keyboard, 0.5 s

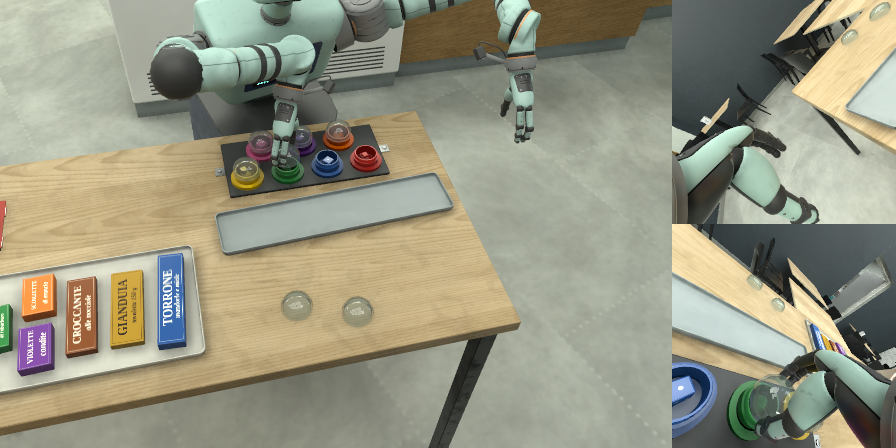R -73 954 1018, 0 100 -1, -29 -1 -96, 53, tips 13 5 105, 18 71 105, 4 71 105. L 408 892 1059, 0 100 0, -23 0 97, 72, tips 13 3 104, 17 -81 106, 4 -81 106. Base. Camera 1822, 3 76 65, 100 -3 0

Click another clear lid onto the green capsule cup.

R> f5 w1 x14
